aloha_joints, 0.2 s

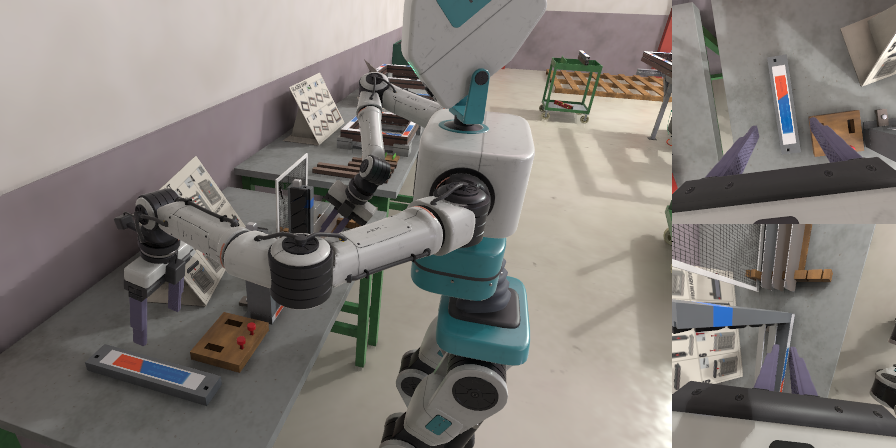R joints 106 20 -119 133 -124 77 31, 399 -76 137, 52 0 -86, -86 1 -52, 19. L joints 90 56 -89 76 85 -80 -159, 580 399 173, 20 0 -98, 0 -100 0, 95. Torso joints 359. Base. Camera 47 966 772, 26 -84 -47, -95 -30 2
[1.567, 0.972, -1.554, 1.333, 1.492, -1.396, -2.777, 0.74, 1.846, 0.356, -2.071, 2.322, -2.170, 1.344, 0.540, 0.15, 0.359, 0.000, 0.000, 0.000]

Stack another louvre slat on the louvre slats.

[1.568, 0.972, -1.555, 1.334, 1.491, -1.398, -2.776, 0.74, 1.905, 0.541, -2.095, 2.333, -2.010, 1.221, 0.324, 0.15, 0.359, 0.000, 0.000, 0.000]
